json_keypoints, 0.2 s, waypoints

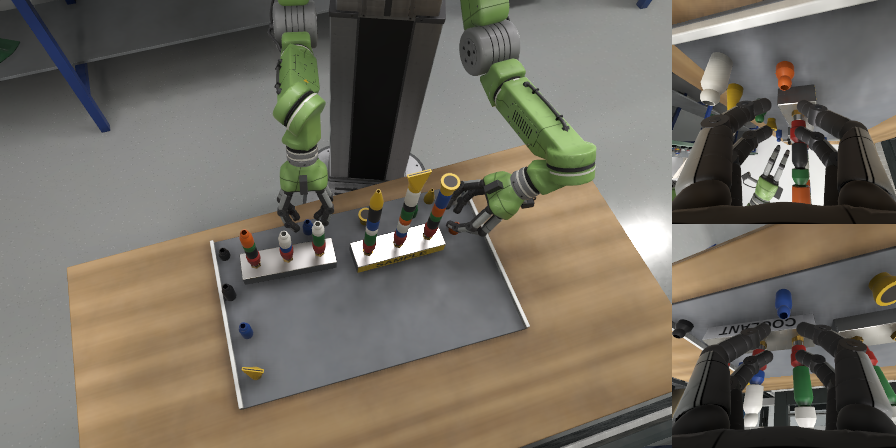R 447 -142 89, 40 5 -91, -13 99 0, 28, tips 18 -22 147, 18 22 147, -18 22 146, -18 -22 146. L 407 172 79, 8 -63 -77, 99 13 0, 28, tips 18 22 146, 18 -22 146, -18 -22 146, -18 22 146. Base. Camera 902 -55 992, -45 -3 -89, -8 100 1
{"right": {"points": [399.2, -148.8, 198.8, 450.7, -166.0, 89.1, 444.3, -118.4, 89.2], "thumb": [18.4, -22.0, 146.5], "index": [18.4, 22.1, 146.6], "middle": [-18.4, 21.5, 146.1], "ring": [-18.4, -21.8, 146.4]}, "left": {"points": [396.8, 248.5, 171.1, 430.5, 175.6, 78.7, 382.9, 169.4, 78.8], "thumb": [17.9, 21.7, 146.2], "index": [18.4, -22.2, 146.5], "middle": [-18.4, -21.7, 146.4], "ring": [-18.4, 21.7, 146.5]}, "base": [0.0, 0.0, 0.000]}

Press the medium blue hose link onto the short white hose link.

{"right": {"points": [393.9, -149.0, 193.8, 450.9, -166.2, 86.9, 444.4, -117.8, 86.7], "thumb": [18.4, -21.8, 146.5], "index": [18.4, 22.5, 146.6], "middle": [-18.4, 21.1, 146.0], "ring": [-18.4, -21.5, 146.3]}, "left": {"points": [396.8, 248.6, 171.1, 430.5, 175.6, 78.8, 382.9, 169.4, 78.8], "thumb": [17.9, 21.6, 146.2], "index": [18.4, -22.5, 147.0], "middle": [-18.4, -21.4, 146.4], "ring": [-18.4, 21.4, 146.5]}, "base": [0.3, 0.0, 0.000]}
